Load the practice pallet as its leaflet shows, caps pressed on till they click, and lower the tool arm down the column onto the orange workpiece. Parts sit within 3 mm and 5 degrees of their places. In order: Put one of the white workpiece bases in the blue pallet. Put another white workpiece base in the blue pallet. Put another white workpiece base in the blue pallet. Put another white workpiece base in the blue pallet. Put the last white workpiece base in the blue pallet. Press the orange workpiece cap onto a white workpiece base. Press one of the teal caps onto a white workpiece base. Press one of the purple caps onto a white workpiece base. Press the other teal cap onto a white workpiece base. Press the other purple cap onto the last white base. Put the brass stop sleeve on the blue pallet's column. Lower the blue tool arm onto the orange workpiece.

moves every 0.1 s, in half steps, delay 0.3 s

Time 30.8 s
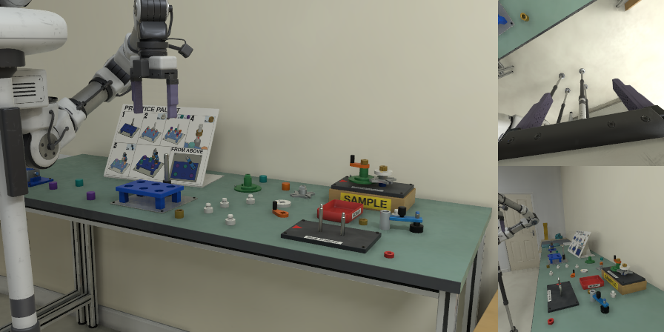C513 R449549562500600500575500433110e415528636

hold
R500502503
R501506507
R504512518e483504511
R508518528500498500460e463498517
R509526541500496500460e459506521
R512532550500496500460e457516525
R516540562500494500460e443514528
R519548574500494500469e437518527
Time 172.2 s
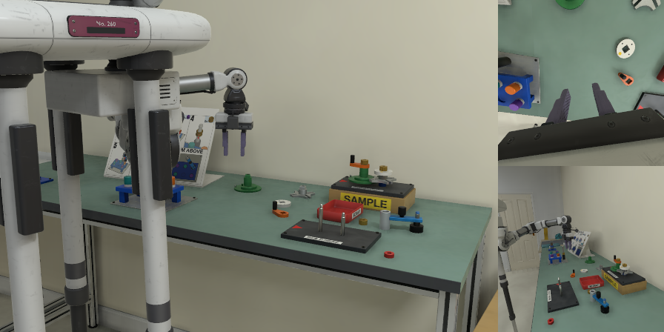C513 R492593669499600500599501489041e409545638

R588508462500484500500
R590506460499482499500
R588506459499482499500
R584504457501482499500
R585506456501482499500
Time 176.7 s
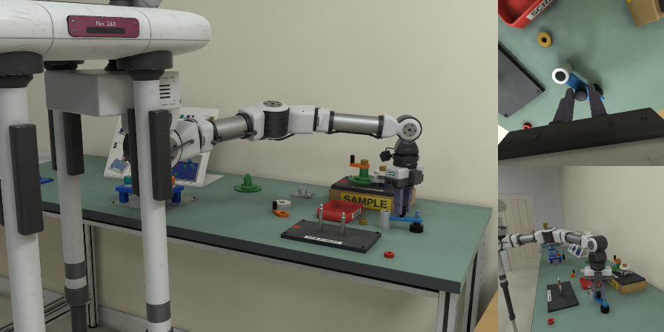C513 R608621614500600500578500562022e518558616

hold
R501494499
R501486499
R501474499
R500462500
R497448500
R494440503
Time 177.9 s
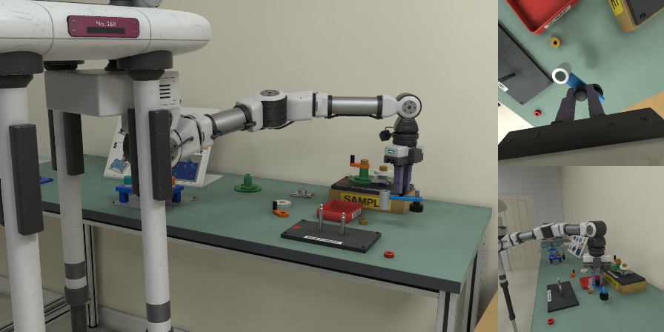C513 R607605614500600500578500562021e517551616

R450476521500514500500
R440482525500518500500
R430484526499518501500
R422482532499518501500
R415482536500518500500
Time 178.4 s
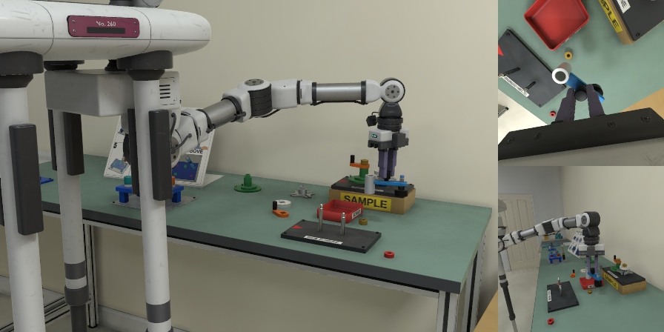C513 R596597619500600500583499556021e507544625

R410480540500518500500
R408480540499518501500e409480536
R409480538500518503500
R412482536500518503500
R413484537499518501500
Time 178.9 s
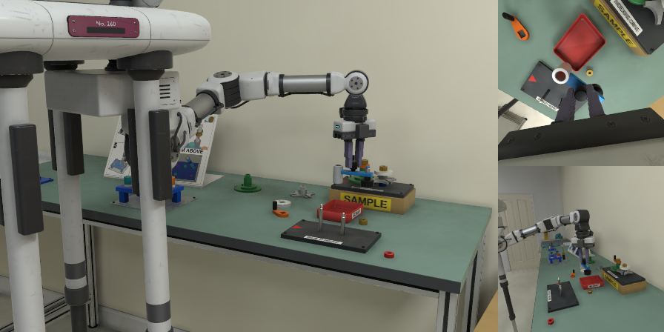C513 R573592628501600500591499541021e486540637

R413484540500518500500
R412482538500518500500
R412480536499518501500
R410480534499518501500
R408482537500518500500
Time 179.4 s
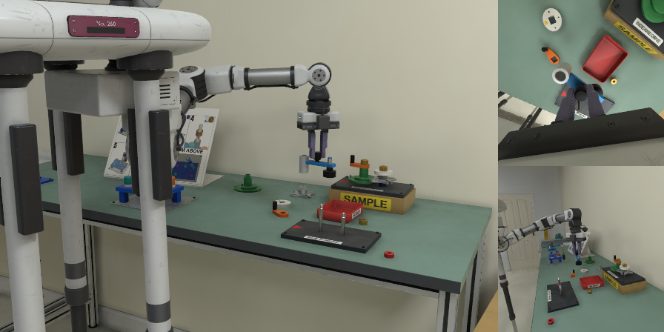C513 R549587639501600501597499525021e461537644

R409482538500518500500
R409484538500518503500
R409486538500518503500
R409488538500518500500
R410488540500518500500
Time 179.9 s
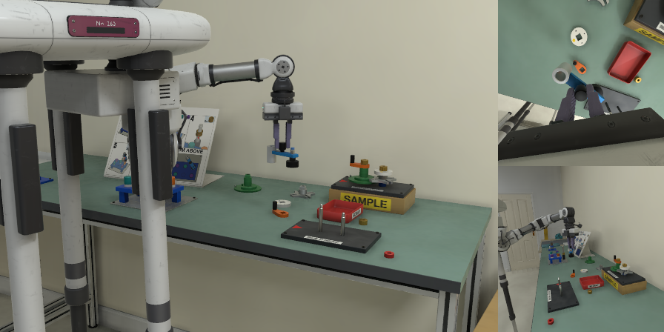C513 R525582649501600500600499508021e437537644

R410490540499518501500
R410492537499518501500
R409492536501518501500e431504469
R409492536501518501500e431482458
R408494537500518500500e437486458
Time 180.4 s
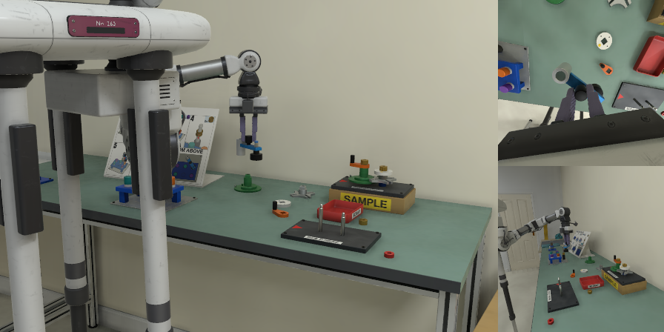C513 R500580659500600500600500490021e416540640

R410498540500518500500e444504465
R412500541500518500500e449512468
R413502540501518501500e457488461
R412500538501516501500e458488460
R412498536e462500467
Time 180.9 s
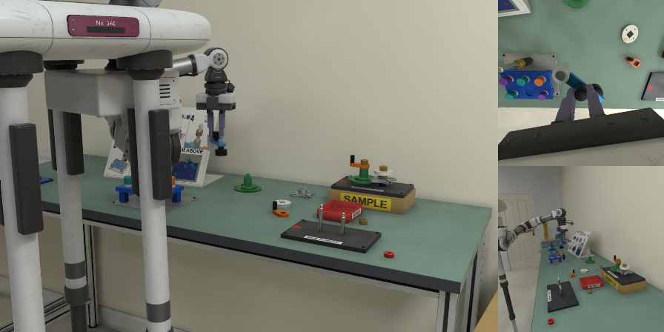C513 R476578670500600500596500473021e398540631

R413500537e468508473
R420498533499500501500
R429498527
R442500523
R452506519
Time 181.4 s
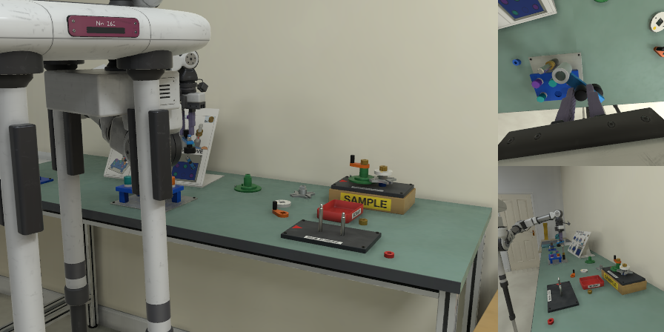C513 R454579679500600500594500465021e387540621

R467514512
R480520508
R491518506
R497514503
hold
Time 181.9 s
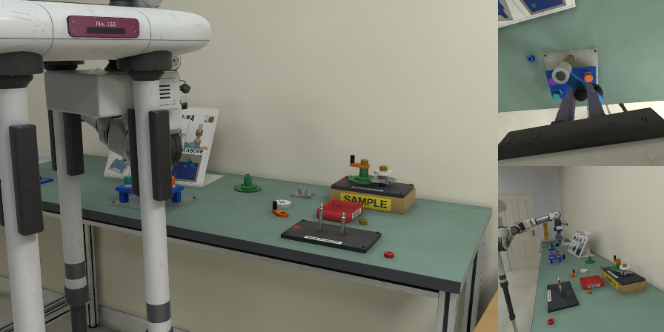C513 R439581685500600500594500465021e383543618

R500502500
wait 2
R500502500501500499500
R500506500
R500508500
R500508500
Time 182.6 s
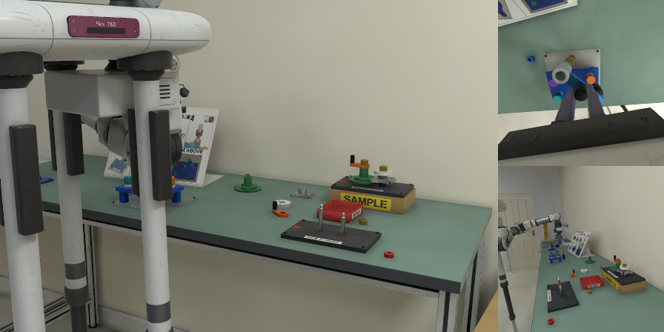C513 R438583686500600500594500465021e382545618

R500506500
R500506500
R500506500
R500508500
R500510500
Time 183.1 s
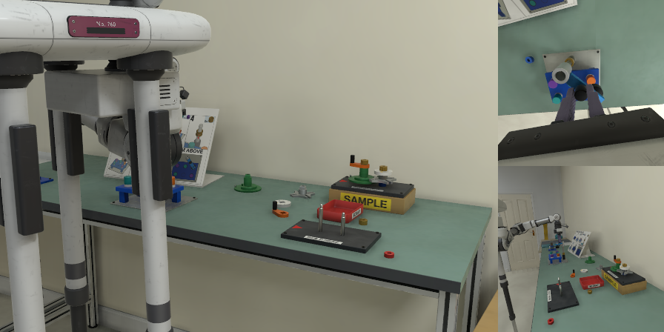C513 R438585686500600501594500465021e382546617

R499510499
R499508499
hold
hold
R500498500
